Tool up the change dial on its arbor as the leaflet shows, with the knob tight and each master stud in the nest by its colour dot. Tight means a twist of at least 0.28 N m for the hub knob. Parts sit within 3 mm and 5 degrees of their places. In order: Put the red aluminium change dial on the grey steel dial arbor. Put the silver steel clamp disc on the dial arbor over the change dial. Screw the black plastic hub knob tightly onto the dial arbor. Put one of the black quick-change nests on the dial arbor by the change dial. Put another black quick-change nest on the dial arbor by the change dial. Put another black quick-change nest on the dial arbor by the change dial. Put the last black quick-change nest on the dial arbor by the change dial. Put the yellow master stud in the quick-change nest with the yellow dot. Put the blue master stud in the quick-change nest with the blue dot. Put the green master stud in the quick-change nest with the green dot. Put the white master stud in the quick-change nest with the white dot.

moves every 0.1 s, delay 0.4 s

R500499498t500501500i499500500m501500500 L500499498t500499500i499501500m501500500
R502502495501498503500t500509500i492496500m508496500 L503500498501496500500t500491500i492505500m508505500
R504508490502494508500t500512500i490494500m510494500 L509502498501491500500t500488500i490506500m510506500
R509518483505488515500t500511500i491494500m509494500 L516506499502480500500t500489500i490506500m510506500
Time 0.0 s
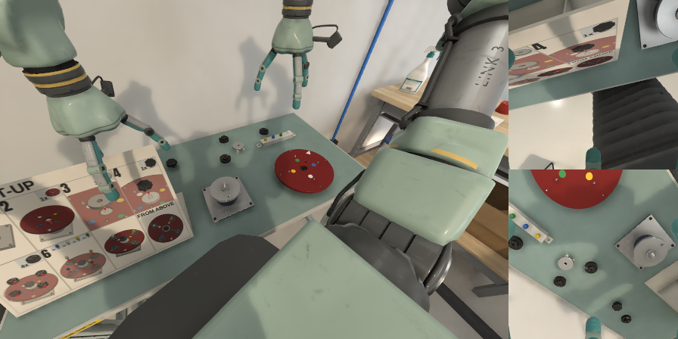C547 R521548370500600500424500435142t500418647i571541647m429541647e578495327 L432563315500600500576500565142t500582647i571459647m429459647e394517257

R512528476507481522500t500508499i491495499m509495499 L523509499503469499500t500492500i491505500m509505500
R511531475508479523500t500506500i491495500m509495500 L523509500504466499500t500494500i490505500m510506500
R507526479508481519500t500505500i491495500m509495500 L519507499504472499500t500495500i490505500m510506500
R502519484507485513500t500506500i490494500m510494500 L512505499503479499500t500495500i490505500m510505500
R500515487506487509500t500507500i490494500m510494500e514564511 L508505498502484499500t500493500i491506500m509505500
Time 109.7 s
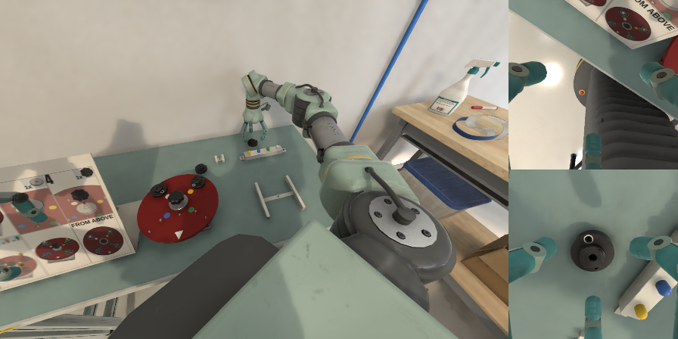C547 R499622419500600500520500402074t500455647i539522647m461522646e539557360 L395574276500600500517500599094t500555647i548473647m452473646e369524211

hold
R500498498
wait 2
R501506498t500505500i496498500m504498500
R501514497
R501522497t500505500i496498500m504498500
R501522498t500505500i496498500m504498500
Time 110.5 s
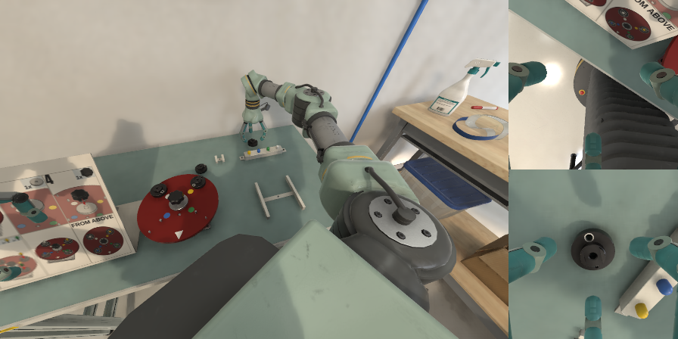C547 R498622419500600500520500402074t500455647i539522647m461522646e539557360 L395574276500600500517500599094t500555647i548473647m452473646e369524211

R501516498t500505500i496497500m504498500
Rt500505500i496497500m504498500
Rt500505500i496497500m504497500
Rt500505500i495498500m504497500
Rt500505500i495498500m504497500
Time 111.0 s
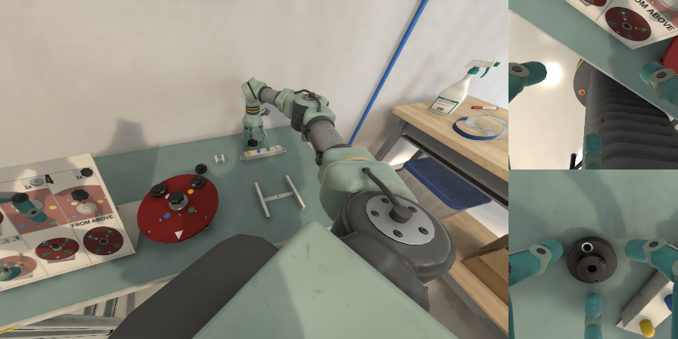C547 R498628418500600500520500402063t500461647i535520647m466520647e539560360 L395574276500600500517500599094t500555647i548473647m452473646e369524211

Rt500501500i495498500m504498500
Rt500499500i496497500m504498500
Ri496497500m504498500
Rt500505499i495497499m505498499
Rt500512496i488493495m512494495
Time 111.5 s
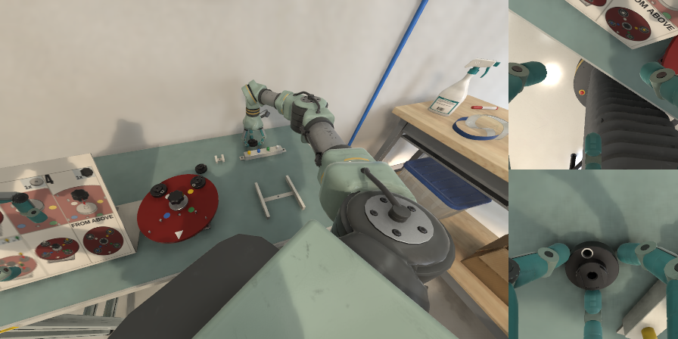C547 R499630418500600500520500402050t500468647i528517647m471516647e539562360 L395574276500600500517500599094t500555647i548473647m452473646e369524211

R500499499t500517494i481490491m519490491
Rt500516494i481489491m520489491
Rm519489492
R500495498t500515495
R500489498
R499478496500499500500
R499465493500496500500
R496456485500492500500
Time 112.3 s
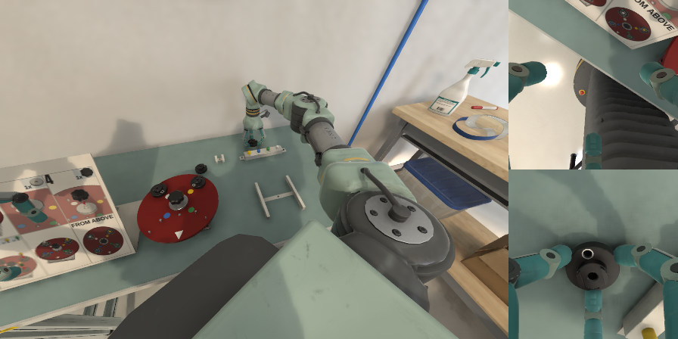C547 R499630418500600500519500402044t500469646i526515646m474515646e538562360 L395574276500600500517500599094t500555647i548473647m452473646e369524211

R492453475500486500500
R488459462500480500500
R483467448500474500500
R479476436500470500500
R476483427500467500500
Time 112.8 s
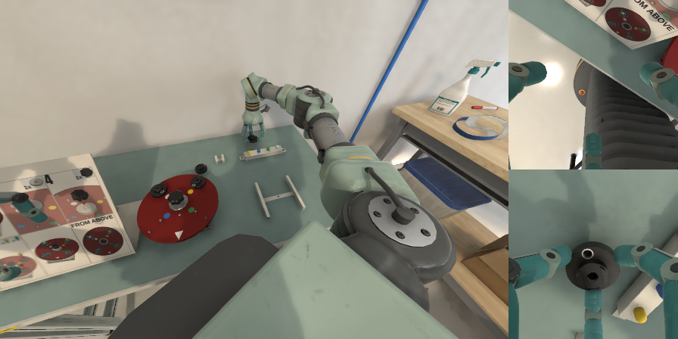C547 R498621417500600500523500403044t500469646i526515646m474515646e541557360 L395574276500600500517500599094t500555647i548473647m452473646e369524211

R474488422499465500500
R473490420499464500500
R473490419499464500500i481490492
R473490420499464500500
R473490420499464500500
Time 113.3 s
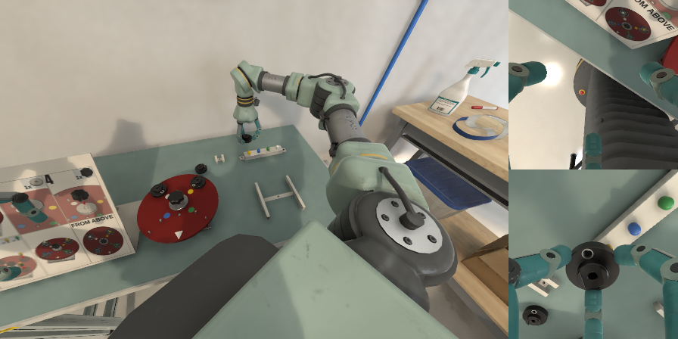C547 R491609397500600501556501417044t500469646i526515646m474515646e552550359 L395574276500600500517500599094t500555647i548473647m452473646e369524211

R473490420499464500500
R473491420499464500500
R473491420500464500500
R473491420500464500500
R474492421500465500500
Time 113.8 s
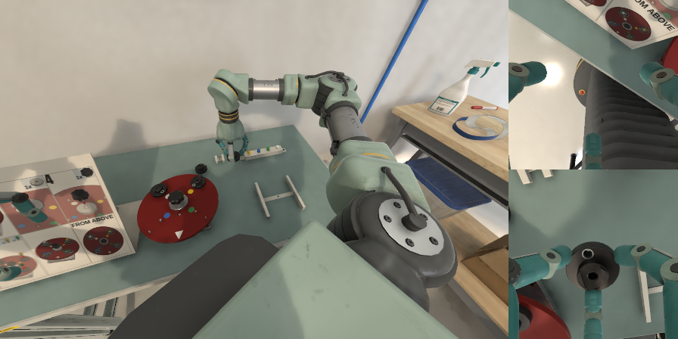C547 R479605364500600500590500455044t500470646i526515646m474515646e550548360 L395574276500600500517500599094t500555647i548473647m452473646e369524211

R476495426499469500500
R479500434499475500500
R483505448499483500500
R489512464499490500500
R494512480
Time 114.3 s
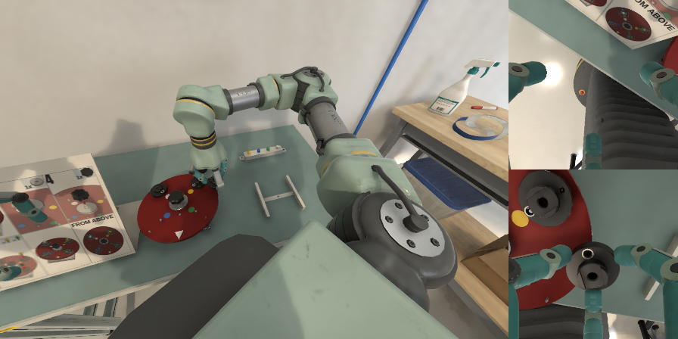C547 R468602332500600501600500506044t500470646i526515646m474515646e532545360 L395574276500600500517500599094t500555647i548473647m452473646e369524211

R498509491
hold
Ri480490491m519490492
hold
hold
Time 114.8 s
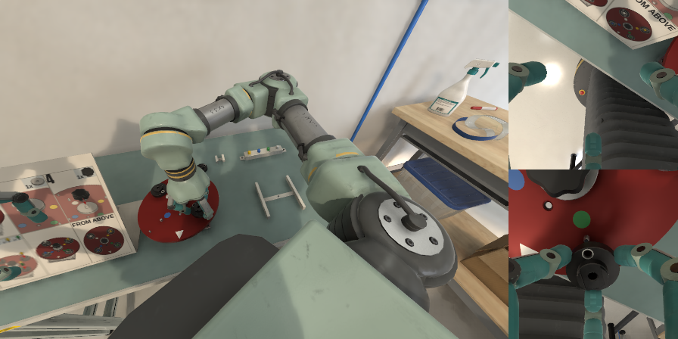C547 R461605312500600500595500530044t500470646i526515646m474515646e514546358 L395574276500600500517500599094t500555647i548473647m452473646e369524212

hold
hold
R502498501
hold
hold
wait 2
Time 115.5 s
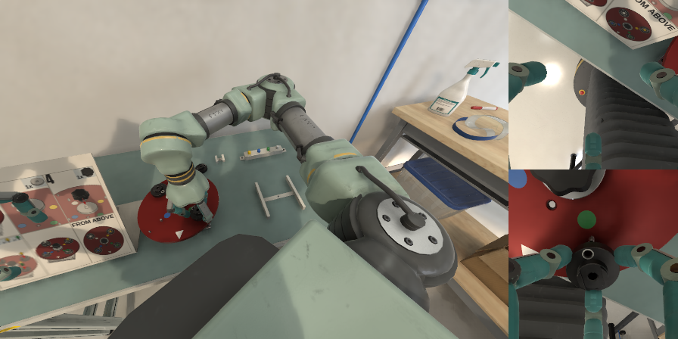C547 R461607311500600500595500531044t500470646i525515646m474515646e513547357 L395574276500600500517500599094t500555647i548473647m452473646e369524211

R501503500
R501507500
R501510500
R501509500
R501506500
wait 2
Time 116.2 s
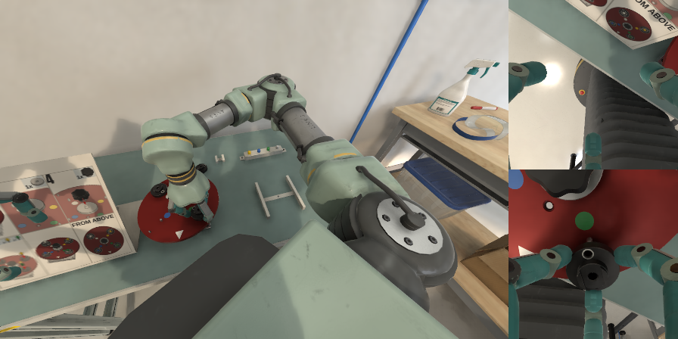C547 R461608312500600500595500531044t500470646i525515646m474515646e514548358 L395574276500600500517500599094t500555647i548473647m452473646e369524211

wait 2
R501500499t500508498i490495497m510495497
Rt500501500i499500500m501500500
Rt500499500i501501500m499501500
Rt500497500i502501500m498501500
Rt500496500i503502500m497502500
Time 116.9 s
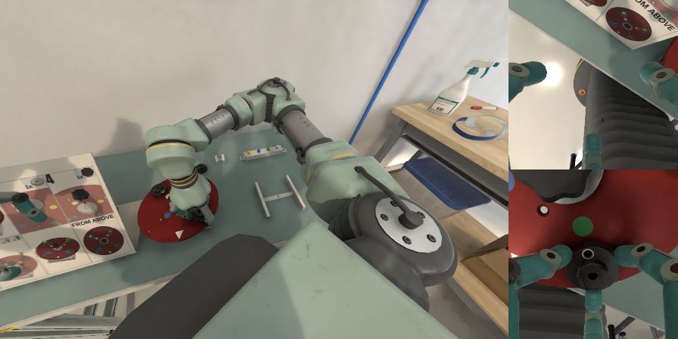C547 R461611312500600500595500531044t500470646i525515646m474515646e514550358 L395574276500600500517500599094t500555647i548473647m452473646e369524211

Rt500495500i505503500m496502500
hold
Ri503501500
R501496500t500494500i506503500m493503500 L498498497
R501490500t500492500i508504500m492504500 L493497492
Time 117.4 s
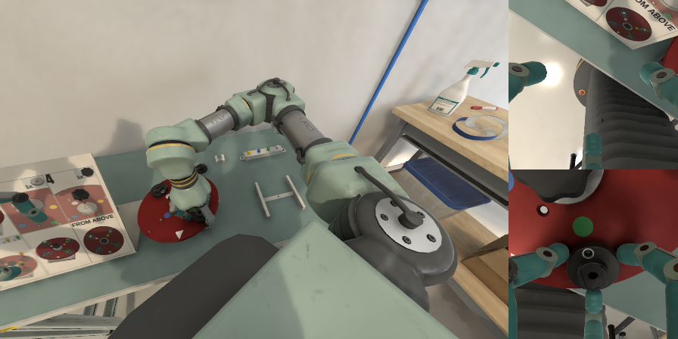C547 R461611312500600500595500531052t500466646i529517647m471517647e514550358 L395574276500600500517500599094t500555647i548473647m452473646e369524211

R502482503e503493500 L484497483
R504477509i504502500 L475498473
R507475523500496500500 L468499466
R509475540501490500500 L464499463
R507478554500485500500 L467499466
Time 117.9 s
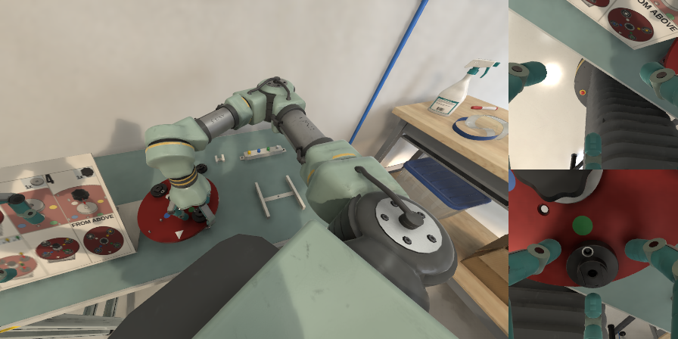C547 R461609312500600500595500531069t500457647i537521647m463521647e514550358 L393573275500600500517500599094t500555647i548473647m452473646e369524210

R502484562500483500500 L473500472
R492491566500481500500 L483499482
R480500568500480500500 L491499491
R470508569501478500500
R462514570501476501500
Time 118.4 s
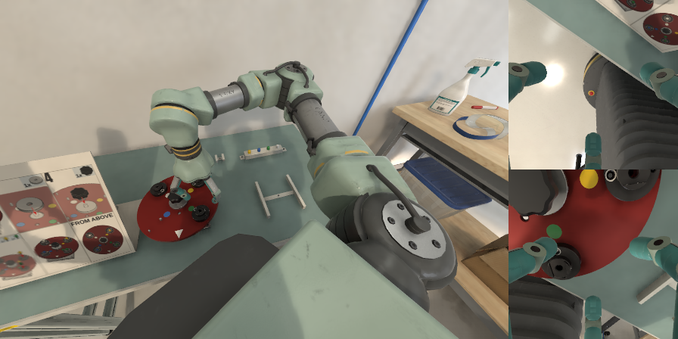C547 R463599326500600500591500541074t500455646i539523647m461522647e523542359 L380572262500600500517500599094t500555647i548473647m452473646e368525195

R463520568501476501500 L501499499
R467524564501477501500
R476530555501480500500
R484536543501483500500
R491539528501487500500
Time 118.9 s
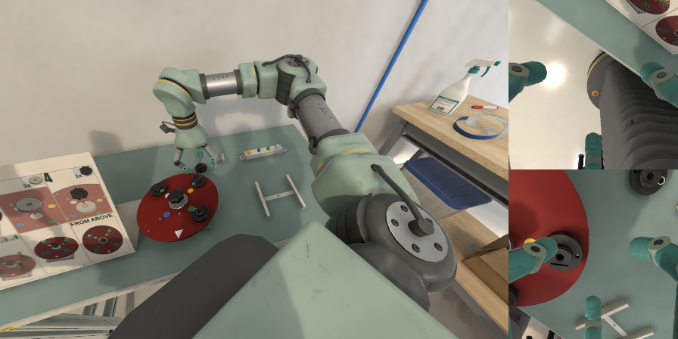C547 R453601354500600499575500566074t500455646i539523647m461522647e525538359 L376573259500600500517500599094t500555647i548473647m452473646e368526190

R496536516501491501500
R499527506
R500515502
hold
R501501499
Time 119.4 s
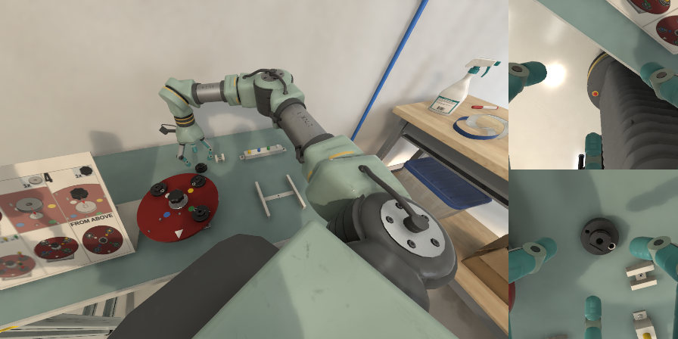C547 R444614374501600499556500583074t500455646i539523647m461522647e513545357 L376573258500600500517500599094t500555647i548473647m452473646e368526189

hold
hold
hold
hold
R501507499t500505500i496497500m504498500
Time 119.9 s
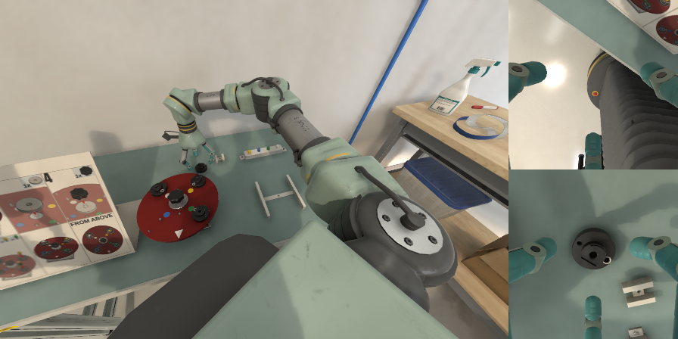C547 R444620375500600500554500584074t500455646i539523647m461522647e512549357 L376573258500600500517500599094t500555647i548473647m452473646e368526189

R501515499
R501523499t500505500i495497500m504498500
R501523499t500505500i495498500m504497500
R501517499t500505500i495498500m504497500
Rt500505500i495497500m504497500
Rt500505500i495497500m505498500
Rt500505500i495497500m505498500
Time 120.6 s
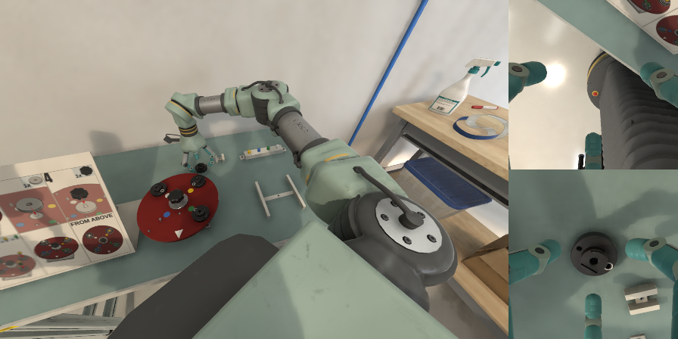C547 R444624375500600500554500584066t500460647i536520647m464521647e511552357 L376573258500600500517500599094t500555647i548473647m452473646e368526189

Rt500505500i495497500m505498500
Rt500505500i498499500m504497500
Rt500505500i499500499m504497500
Rt500501500i498499499m501499500
Rt500506498i490494497m508496497
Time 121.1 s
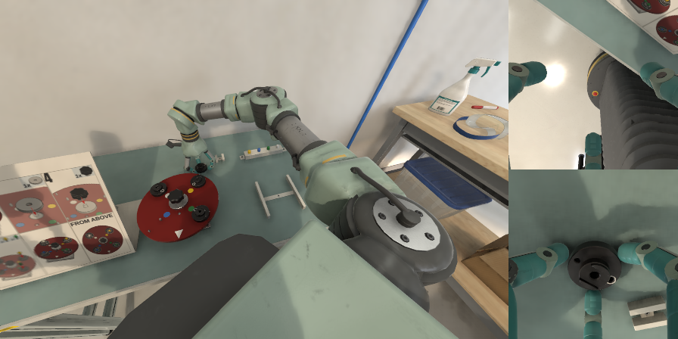C547 R444629375500600500554500584053t500466647i530517647m469518647e511555357 L376573258500600500517500599094t500555647i548473647m452473646e368526189

Rt500512496i483489494m515491494
Rt500516494i478487491m520489491
hold
R501495500
R501488499t500515494i480488491
R501476497
R501461492501499500500
R501449481501498500500
R501443467500497500500
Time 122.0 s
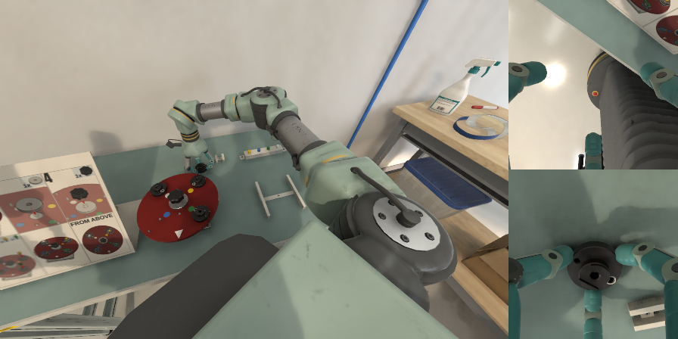C547 R444629375500600500554500584044t500471646i527516647m474515646e511555357 L376573258500600500517500599094t500555647i548473647m452473646e368526189

R500444451500496500500
R499448437500496500500
R498455426500495500500e494477495
R496462420499495500500
R493470417499495500500
